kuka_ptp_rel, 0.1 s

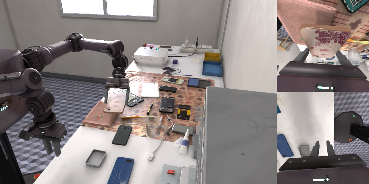R joints 129 33 -113 126 -70 26 91, 371 -99 97, 0 0 -100, -100 0 0, 24. L joints 103 80 -99 101 -71 37 37, 460 297 83, 8 -63 -77, 99 13 -1, 94. Torso joints 552. Camera 831 -590 670, -24 84 -49, 96 27 -1

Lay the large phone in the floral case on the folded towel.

L: PTP_REL {A1 -0.64, A2 1.74, A3 -0.08, A4 2.38, A5 -0.38, A6 -0.39, A7 -1.78}
L: GRIP(84.8)
